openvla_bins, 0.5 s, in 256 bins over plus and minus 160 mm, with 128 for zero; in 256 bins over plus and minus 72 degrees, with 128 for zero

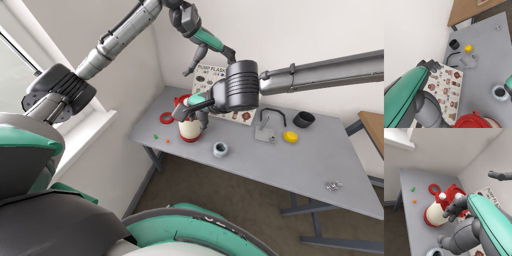R 18 -18 414, 0 59 81, -47 -71 52, 34, tips 15 22 124, 24 71 125, 6 71 125, -10 40 66, -22 39 59. L 59 -185 437, 2 61 79, -97 21 -14, 96, tips 15 36 106, 21 -130 107, 4 -130 108, -13 -130 105, -30 -123 85. Base. Head 19 48. Camera 1345, -2 -62 -79

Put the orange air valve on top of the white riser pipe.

128 128 128 128 128 128 90 128 128 128 128 128 128 128 128 128 128 128 128 128 128 128 128 127 128 128 128 128 255 128 128 128 128 128 128 128 128 128 128 128 128 128 128 128 112 119 128 128 128
